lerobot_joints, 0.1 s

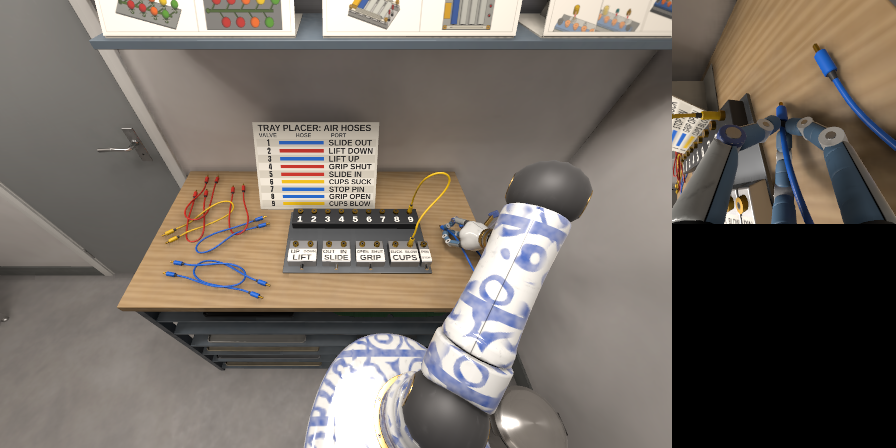R joints 30 49 -14 105 96 53 36, 574 -222 33, 70 31 -65, -59 -26 -76, 5, tips 0 -13 148, 8 6 147, -8 5 147. Torso joints 593. Base. Head 0 50. Camera 17 150 734, 64 0 -77, 0 -100 0
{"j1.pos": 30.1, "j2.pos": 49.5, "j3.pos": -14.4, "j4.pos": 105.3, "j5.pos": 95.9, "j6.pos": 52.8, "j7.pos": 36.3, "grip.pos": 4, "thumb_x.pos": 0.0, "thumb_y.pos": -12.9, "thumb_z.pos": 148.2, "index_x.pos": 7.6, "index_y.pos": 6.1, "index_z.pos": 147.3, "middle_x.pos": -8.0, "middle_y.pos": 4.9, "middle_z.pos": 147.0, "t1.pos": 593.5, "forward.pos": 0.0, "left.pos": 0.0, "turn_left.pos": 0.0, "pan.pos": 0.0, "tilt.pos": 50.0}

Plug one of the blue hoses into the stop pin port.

{"j1.pos": 22.9, "j2.pos": 44.8, "j3.pos": -19.2, "j4.pos": 102.5, "j5.pos": 82.4, "j6.pos": 46.5, "j7.pos": 54.3, "grip.pos": 0, "thumb_x.pos": 0.0, "thumb_y.pos": 1.1, "thumb_z.pos": 141.4, "index_x.pos": 4.6, "index_y.pos": 0.2, "index_z.pos": 144.3, "middle_x.pos": -5.5, "middle_y.pos": 2.5, "middle_z.pos": 146.0, "t1.pos": 593.4, "forward.pos": 0.0, "left.pos": -0.1, "turn_left.pos": 0.0, "pan.pos": 0.0, "tilt.pos": 50.0}
